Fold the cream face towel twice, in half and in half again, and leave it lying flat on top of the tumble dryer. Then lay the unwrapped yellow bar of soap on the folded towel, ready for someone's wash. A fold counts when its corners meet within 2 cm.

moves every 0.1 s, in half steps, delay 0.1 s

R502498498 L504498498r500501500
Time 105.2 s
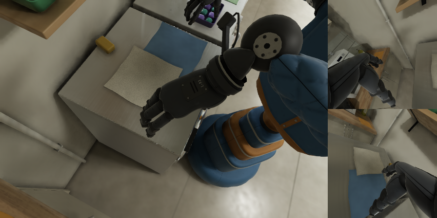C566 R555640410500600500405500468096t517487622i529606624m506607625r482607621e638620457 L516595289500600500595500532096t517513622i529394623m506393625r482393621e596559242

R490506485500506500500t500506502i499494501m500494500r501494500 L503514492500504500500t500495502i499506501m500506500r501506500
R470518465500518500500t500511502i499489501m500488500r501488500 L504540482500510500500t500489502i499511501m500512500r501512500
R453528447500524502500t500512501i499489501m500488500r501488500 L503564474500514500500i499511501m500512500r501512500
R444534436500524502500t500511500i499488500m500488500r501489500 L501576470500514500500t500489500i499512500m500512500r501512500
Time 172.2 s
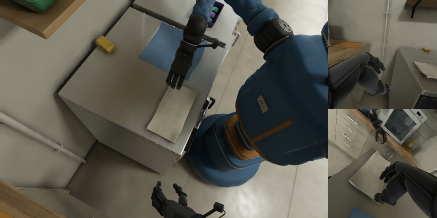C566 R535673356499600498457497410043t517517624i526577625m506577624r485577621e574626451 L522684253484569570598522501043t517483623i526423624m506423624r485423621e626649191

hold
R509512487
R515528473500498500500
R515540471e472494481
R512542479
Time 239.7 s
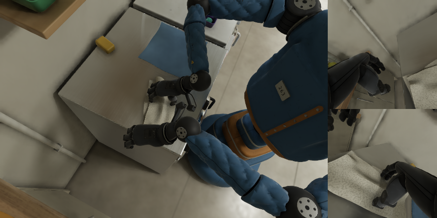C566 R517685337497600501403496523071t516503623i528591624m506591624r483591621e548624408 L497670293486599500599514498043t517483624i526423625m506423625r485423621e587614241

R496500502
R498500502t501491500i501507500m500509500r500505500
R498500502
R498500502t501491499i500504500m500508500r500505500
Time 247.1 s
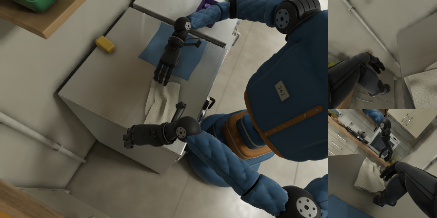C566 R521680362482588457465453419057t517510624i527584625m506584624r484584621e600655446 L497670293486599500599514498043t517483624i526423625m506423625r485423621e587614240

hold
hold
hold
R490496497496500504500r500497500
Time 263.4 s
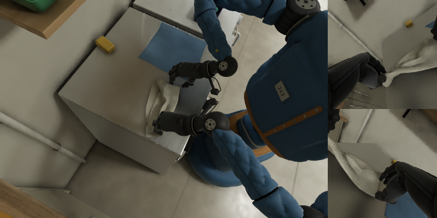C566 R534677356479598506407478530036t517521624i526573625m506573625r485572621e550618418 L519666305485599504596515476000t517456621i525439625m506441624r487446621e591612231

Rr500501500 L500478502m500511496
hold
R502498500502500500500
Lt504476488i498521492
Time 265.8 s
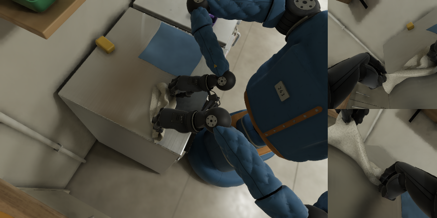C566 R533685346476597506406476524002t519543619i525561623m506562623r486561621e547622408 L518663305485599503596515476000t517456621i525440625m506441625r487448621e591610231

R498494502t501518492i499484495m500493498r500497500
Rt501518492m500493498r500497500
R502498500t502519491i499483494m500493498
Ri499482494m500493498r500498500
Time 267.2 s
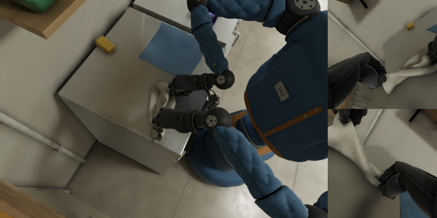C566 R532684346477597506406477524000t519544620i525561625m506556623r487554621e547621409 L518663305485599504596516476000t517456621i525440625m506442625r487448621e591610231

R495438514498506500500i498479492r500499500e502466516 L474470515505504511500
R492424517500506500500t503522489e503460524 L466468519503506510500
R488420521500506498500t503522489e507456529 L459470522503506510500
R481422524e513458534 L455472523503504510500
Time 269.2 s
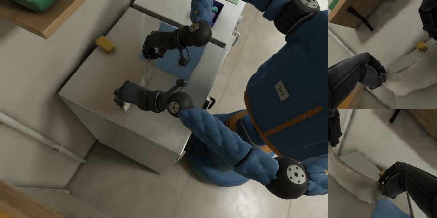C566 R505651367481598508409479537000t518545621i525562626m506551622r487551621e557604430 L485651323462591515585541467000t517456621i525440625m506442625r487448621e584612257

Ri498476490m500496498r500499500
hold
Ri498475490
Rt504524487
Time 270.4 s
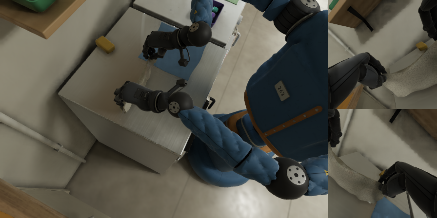C566 R505651367481598508409479537000t518545621i525562626m506550622r487550621e557604430 L485651323462591515585541467000t518456621i525440625m506442625r487448621e584612256

hold
hold
hold
R504498498 L506500497
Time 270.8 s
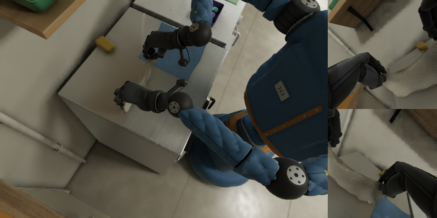C566 R505651367481598508409479537000t518545621i525562626m506550622r487550621e557604430 L485651323462591515585541467000t518456621i525440625m506442625r487448621e584612256

R515514492500502500500e493500489 L515514492500500498500
R526532483 L524532484498500496500
R535538478498504500500 L533542477498500496500
R541542476 L539544476498502496500
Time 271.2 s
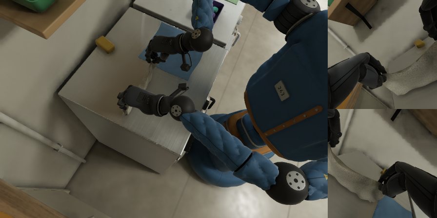C566 R509657364481598508410480539000t518545621i525562626m506550622r487550621e555606428 L489658320464592514586539466000t518456621i525440625m506442625r487448621e585614252

R545540477500504498500 L545542475498502496500
R547538475 L547538475498502496500
R547536475500502498500 L549536475498500496500
R549534475500504498500e483520468 L549534475498500496500
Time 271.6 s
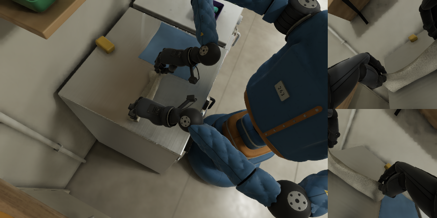C566 R518666359482598508411481541000t518545621i525562626m506550622r487550621e552611422 L499667315467593513586536465000t518456621i525440625m506442625r487448621e588619242

R549534475e482518462 L549534475499502494500
R549532473500504500500t504525487e482520458 L549532473499502494500
R551532473498504498500e483512456 L551532473498502496500
R551532473e481496450 L551530473498502496500
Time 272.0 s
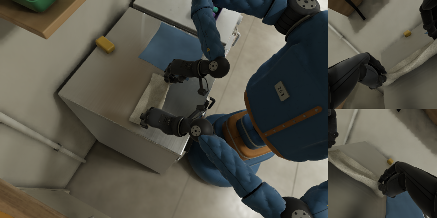C566 R527673355483598508412481543000t517545621i525562626m506550622r487550621e549614416 L508674310470594513587533464000t518456621i525440625m506442625r487448621e591623235

R551532475500502498500e480488442 L553532473498502496500
R549528475500504500500e482492438 L551530475496500496500
R545524479500504500500e487508448 L545524479497500494500
R536520482500504498500e492516463 L536518484
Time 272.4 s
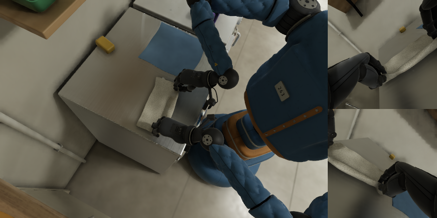C566 R539681349484598508413482546000t517545621i525562626m506550622r487550621e544614402 L519681304473596511588529463000t518456621i525440625m506442625r487448621e597627225

R521512490 L521512490
hold
L502498500500502498500
hold
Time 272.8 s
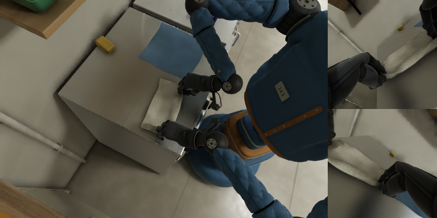C566 R541683347485598509413482547000t517545621i525562626m506550622r487550621e544615399 L522683303474596511588528462000t518456621i525440625m506442625r487448621e598628223

hold
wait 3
L500496502
hold
hold
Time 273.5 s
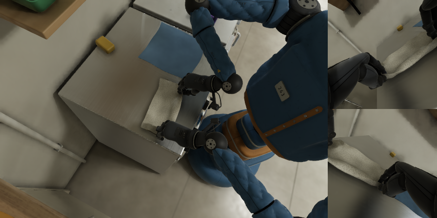C566 R541683347485598509413482547000t517545621i525562626m506550622r487550621e544615399 L521683303475596511588528462000t518456621i525440625m506442625r487448621e598627224

hold
R506498499t503522489i498477491m500497499 L506496499t503478489i498519492m500510496
R508498497t502510496i499485495m500501501r500504500e497492490 L508496497t501490496i499512496m500505498r500496500
R509498495t500493501i500496498m500509502r499510500e497490488 L508498497t500506501i500502498m500499499r499492500
R507498495t500490502m500507502r499508500 L509498495t499510502i500500499m500499499
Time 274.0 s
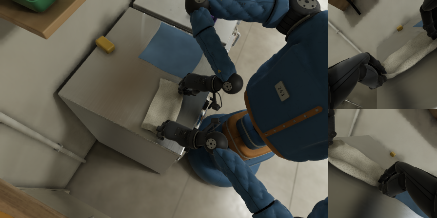C566 R542683347485598509413482546000t517545621i525562626m506551623r487552621e544614397 L522683303475596511588528462000t518457621i525440625m506441625r487446621e598627223

R508500497t500484503i500502499m500511502r499510500 L508498497t499516502i500495499m500494499r499491500
R508498497t500489502i500501499m500506501r500503500 L510498497t499512502i500497500m500496500r500496500
R508496497t500490501i501507500m500511501r499507500e497494494 L510498497t500510501i501493501m500493501r499493500
R508496497t500499500i500502500m500503500r500501500e497490488 L508498497t500502500i500497500m500497500r500497500
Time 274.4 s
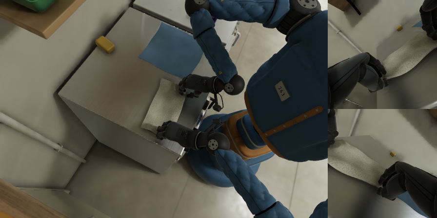C566 R543683346485598508413483547014t517531624i525562625m506561624r486562621e544615396 L524683302475596511588528462017t517470623i525437624m506437624r486437621e599628222

R508498497t500496499i501506500m500506500r499506500e497492492 L508496497t500505500i501493500m500493500r499493500
R508494497t500499499i500502500m500501500r500502500 L508492497500498500500t500501500i500498500m500498500r500498500
R504472500498496500500t500493500i501507500m500507500r499508500e499472506 L504476498498494498500t500506500i501494500m500494500r499493500
R497452508498490500500t500490500i501510500m500510500r499510500e502442518 L496458500497492494500t500508500i501492500m500492500r499492500
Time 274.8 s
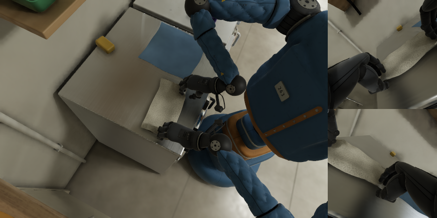C566 R545683346485598509413483547024t517527623i525567624m506567624r486567621e543613394 L525682301475596511588528462028t517475624i526431624m506431624r485431621e600628221

R485452531500488498500e509436551 L476452499497492492500
R470464553500488496500e521450587 L454458497497490492500
R461476564498488498500 L440472496497490492500
R461484564498488498500 L436480495497490492500
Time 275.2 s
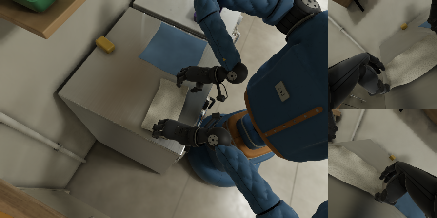C566 R540673353486599506409485538043t517518623i526577624m506577624r485577621e547600411 L518673300480598507593521469043t516483624i526423624m506423624r485423621e594618227

R468490557500490498500 L446488494497490492500
R475490544500490500500 L458490494497490492500
R488492523 L478494496
R497496508500498500500
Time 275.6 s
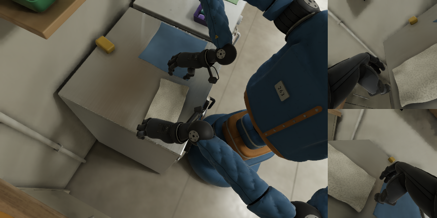C566 R533672364487599504406486532043t517517623i526577624m506577624r485577621e554599425 L507672299486599504596514474044t516483624i526423624m506423624r485423621e590616233

hold
hold
hold
hold
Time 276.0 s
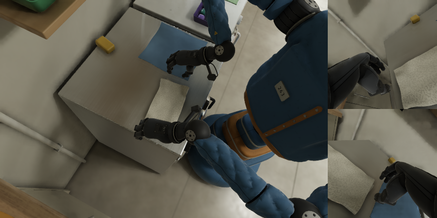C566 R533672365487599504406486531043t517517623i526577624m506577624r485577621e555599427 L506671299487599504596514475044t516483624i526423624m506423624r485423621e590615234

hold
L502498496
hold
L502498498500498500500
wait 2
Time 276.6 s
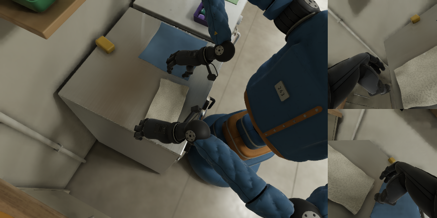C566 R533672365487599504406486531043t517517623i526577624m506577624r485577621e555599427 L506672299487599503596514476044t516483624i526423624m506423624r485423621e590615234

R520506480500504500500t500501500r500497500 L530506499500506500500t500497500r500503500
R536514460500506500500t500508499i500496500m500498500 L556516502500510502500t501491499i500503500m500502500
R542518448500506500500t500502500i500498500r500498500 L566520499500510502500t500498500i500502500r500502500
R539520452500506500500t500505500i500497500 L566522503500510500500t500496499i500502500m500501500
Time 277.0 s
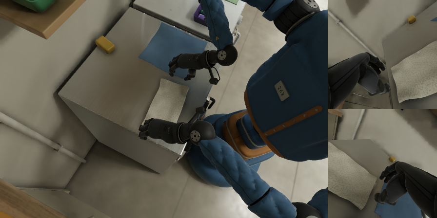C566 R537674359487599505407486534038t517521623i526575624m506576624r485574621e549602417 L514674299486599504595515471038t517478623i526425624m506424624r485426621e593617228

R536530460500508500500t501513498i499493499m500495499 L558530504502510500500t500503500i500501500m500502500
R532538467500508500500t500501500i500499500m500499500 L548538503502510500500t500502500
R518540480500506502500t500495501 L530542501500510500500
R507534493500506502500t499494502i500501501m500499501r500497500e495524473 L512536501500510500500t500498500i500502500m500502500r500503500
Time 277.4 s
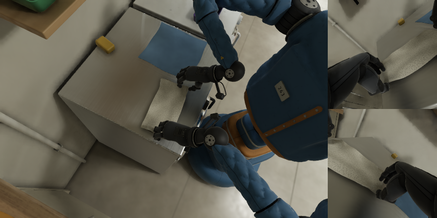C566 R544682351487599505409486539029t517527623i526571624m506573624r485574621e545610404 L525682300486599506592515464037t517480623i526426624m506426624r485426621e596622224

R500520500t500501500i500499500m500499500 L502520502t500497500m500501500
R498504502502500502500t500502500i500499500m500498500 L498504502502502502500t501489498i500506499m500503499r500505500
R498498504t500503500i500499500r500495500 L498500502502500504500t500497500i500504500m500504500
R496498502502500502500t501509498i500495499m500497499 L496500502502500504500t500496500m500501500r500504500
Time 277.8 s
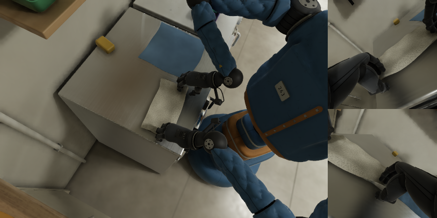C566 R544685351486599506410484540031t517524624i526571624m506572624r485571621e544611402 L525686301485599507591517461028t517474623i526430624m506429624r485430621e597624224

R496496502t502520495i499490498m500495499r500496500 L496498502t501488498i499507499m500504500r500504500
R496496502t502522493i499488497m500494498r500497500 L498498502502500504500t501483495i499509498m500505499
R496496504t502522491i499487496m500493498 L498498502t502477492i499514496m500508498r500503500
Rt498491504i500502502m500499501r500495500 L498498502t502478490i499515495m500509497r500504500
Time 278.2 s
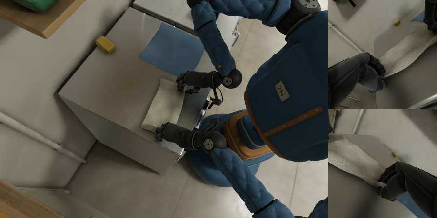C566 R542685352485599507410483540006t519542619i525562623m506567623r486566621e545611403 L524686301482598508590519461009t518461620i525437623m506434623r486434621e597625224

R498498502t498485505i501506502m500499502 L496496502t502483493m500507498r500504500
R496498504m500496502r500495500 L496496502i499513496m500506499r500504500
R496496504498500498500m500496501r500496500 L496494504498500498500t502484493i499514496m500506499r500503500
R498494504m500495500r500495500 L496492504498500496500t502483492i499515495m500507498r500503500
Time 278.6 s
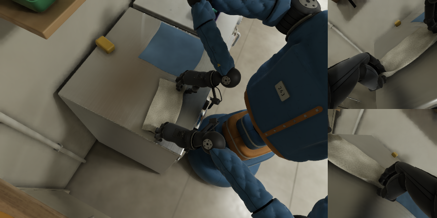C566 R541685352485599507410484540019t517530623i525567624m506563625r486561621e545610404 L522685301482598508590519461001t518456619i525439623m506439623r486439621e596625225

R498494502m500494500 L498492502498500496500t502481492i499516495m500508498r500503500
R498496500t500502500m500497500r500500499 L500494502t503481491i499516494r500503500
Rt502515496i499493498m500497498r500502500 L500496502t503480491i499517494
Rt503527491i499486496m500495497r500501500 Lt503479490i499518493m500509497r500503500
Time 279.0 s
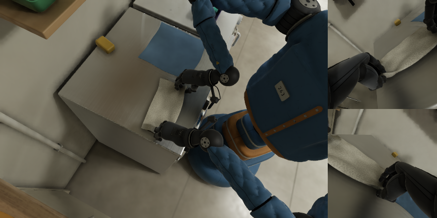C566 R540685353486599506410485540017t517529623i525568624m506558625r486558621e545610405 L521685302485599507591517461001t518457620i525439624m506440624r486442621e595623226

Rt504531486i499482494m500492496
Rt503523489r500499500
R502498500r500499500 Lt503478489m500509496
Rt503522489i499488496m500491496r500498500 Li498519493
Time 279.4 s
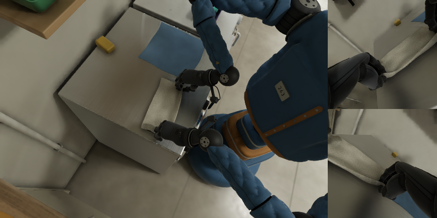C566 R540685353486599506410485540000t518542620i525560623m506558624r487557621e545610405 L521684302485599507591517461000t518457620i525440624m506440624r487445621e595623227

hold
Rt503522489i499487496m500490496r500498500 Lr500501500
Rt503523489 Lm500510496
Ri499487495m500490496
Rt503524489i499487495m500490496r500499500
Ri499486495m500489496 Lt503477488i498519492r500501500
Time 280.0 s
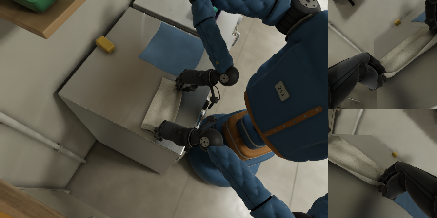C566 R540685353486599506410485540000t517542621i525560623m506557624r487555621e545610405 L521684302485599507591517461000t518457620i525440625m506441624r487446621e595623226

R502494500r500499500 L502494500
R496478504t504525487i499485494m500488495r500498500 L494478503502500504500
R487460509i499485494 L485458508503500506500
R481442512500500502500e509456527 L479440512503500508500
R476430516502500502500 L472428515501500508500
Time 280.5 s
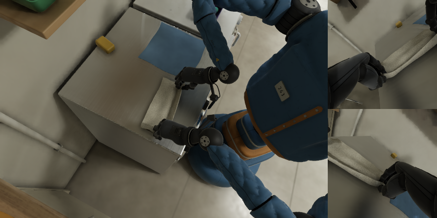C566 R539680354486599506410485540000t517542621i525559623m506557625r487554621e546607408 L519680303482598508590519461000t517457620i525440624m506441624r487447621e594622227

R470426517502498502500 L466426519503500506500
R462430520502498502500 L461428522503498506500
R455436523502500502500 L453438525503498508500
R449442527502500502500 L446444531503500508500
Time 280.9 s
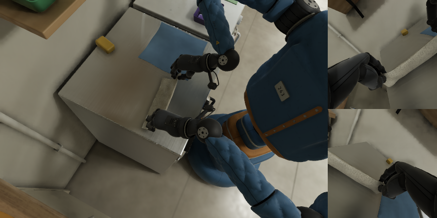C566 R530664358484599507410483539000t517542621i525559623m506557625r487553621e551596419 L510664308476597510589526462000t517457620i525441624m506441624r487447621e590613233

R443454530502500504500e525478545 L440454532503500508500
R438462534e524484537 L436462533503500508500
R436470533 L434472535503498508500
R436478533502498504500 L434478533505498511500
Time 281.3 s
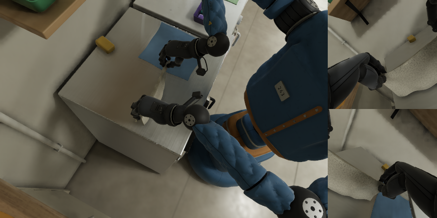C566 R517655365483598508410481540000t517542621i525559623m506557625r487553621e557593428 L496655315471595512588531463000t517457620i525441624m506441624r487447621e585610247

R447484529 L447484529505500511500
R462488520 L462488520503500508500
R481490508 L481492508
hold
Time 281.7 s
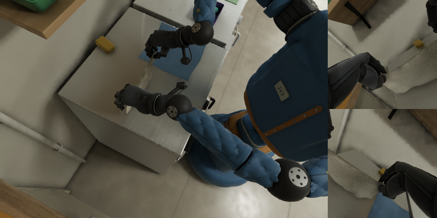C566 R506653371482598508410480539000t517542621i525559623m506557625r487553621e559593431 L485652321467593514586536464000t517457620i525441624m506441624r487447621e584611257

R504496498500500502500 L504498498
L504498498
hold
hold
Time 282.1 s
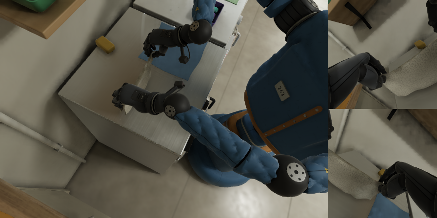C566 R506652371481598508410479539000t517542621i525559624m506557625r487553621e559593432 L484652321466593514586537464000t517457620i525441624m506441624r487447621e583611258

hold
hold
hold
hold
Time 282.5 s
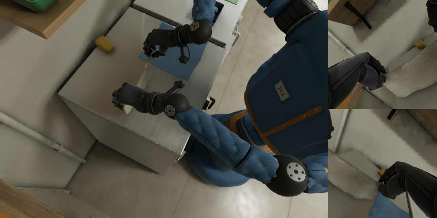C566 R506652371481598508410479539000t517542621i525559624m506557625r487553621e559593432 L484652321466593514586537464000t517457620i525441624m506441624r487447621e583611258

hold
hold
hold
hold
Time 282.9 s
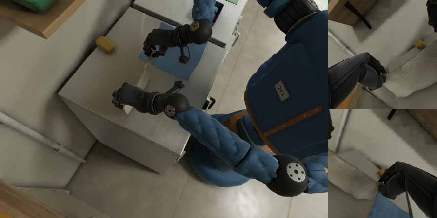C566 R506652371481598508410479539000t517542621i525559624m506557625r487553621e559593432 L484652321466593514586537464000t517457620i525441624m506441624r487447621e583611258

hold
hold
hold
hold
hold
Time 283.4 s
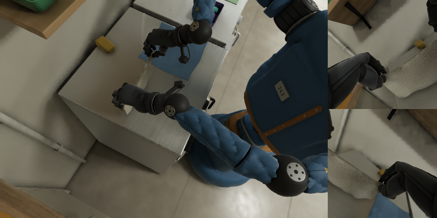C566 R506652371481598508410479539000t517542621i525559624m506557625r487553621e559593432 L484652321466593514586537464000t517457620i525441624m506441624r487447621e583611258

hold
R515514494500502502500 L517516492
R528534487 L530534487
R536544480502504502500e478510476 L538544480
R543542478502504502500 L543542478
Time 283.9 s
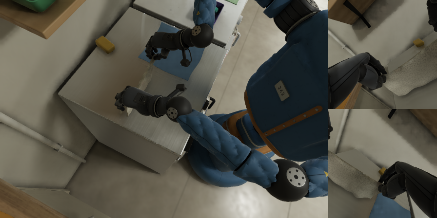C566 R509657369480598508411478540000t517542621i525559624m506557625r487553621e557595429 L488657320466593514586537464000t517457620i525441624m506441624r487447621e585614251

R547538477502504502500 L547542477
R549536477 L548536479
R549536477502504502500 L551536477500502500500
R549534475 L551534475
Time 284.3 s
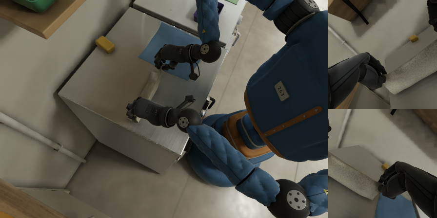C566 R518666365479597510412477541000t517542621i525559624m506557625r487553621e553598424 L496665315465593514586537465000t517457620i525441624m506441624r487447621e587619243

R551534473502504502500e475522453 L551534473
R553532475e477522449 L551532475
R553532475502504502500e477526447 L553532475
R553532475 L553532475
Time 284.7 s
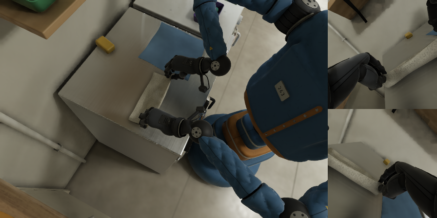C566 R529674359477597511414475544000t517542621i525559624m506557625r487553621e547605411 L508674309465593514585538464000t517457620i525441624m506441624r487447621e594628231

R553530473500504500500 L551530473
R551530473500504502500e486534440 L551530475
R545526477502504502500e487516434 L546526479500502500500
R536520482e491500437 L536520482
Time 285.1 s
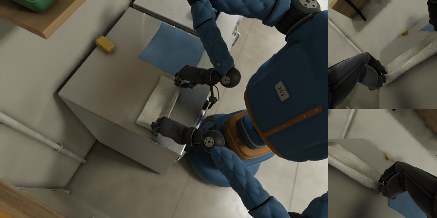C566 R540682354476596512416473546000t517542621i525559623m506557625r487553621e544611398 L519681304465593515585538464000t517457620i525441624m506442624r487447621e600633223

R521510490e496494459 L521512490
Ri499485494 L508502497
R504498502500500500500
Rm500488495
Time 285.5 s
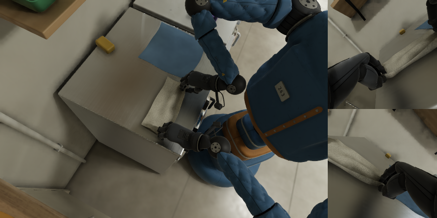C566 R544684352476596513416473547000t517542621i525559624m506557625r487553621e543610393 L522684302465593515585538463000t517457620i525441624m506442624r487447621e602635221

hold
Rt504525488 L502496500t503479491i499517494m500508497
R504496498t503518492i499488496m500491496r500501500 L504496500t502486495i499513496m500506498
Rt501503499i500496499m500499498r500505500 L506496499t502488496i499512496
R506496497t500492502i500502501m500504499r499508500 L508496497t501493497i499509496m500504498r500498500
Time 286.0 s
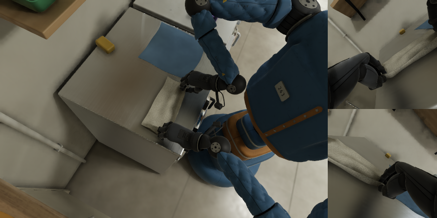C566 R544684352476596513416473547000t517542621i525559624m506557625r487554621e543610392 L522684302465593515585538463000t517457621i525440625m506441624r487447621e602635221

R508496497t500491502i500501501r499506500e499494488 L508496497t500502500i500503498m500501499r500495500
R508496497t500486502i501506501m500507500r499507500e499492488 L508496499t500513502i500496500m500495500r499489500
R506494497t500493501i500502500m500503500r500503500e501496490 L506494499t499511502i500498500m500498500r499494500
R506494499t500493500i501506500m500506500r499507500e501494490 L506494499t500516502i501492500m500492500r499491500
